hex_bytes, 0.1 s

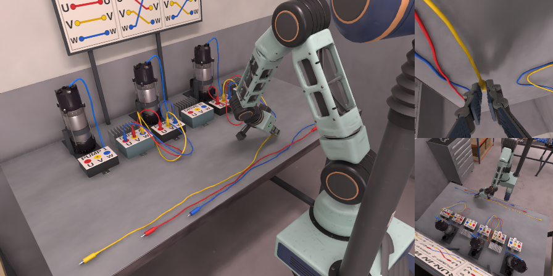R 223 666 1004, 49 69 54, -72 -3 70, 11. Base. Camera 715, -2 56 83, 100 4 0

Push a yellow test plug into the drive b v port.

7C48A573F816898911FFF800800800
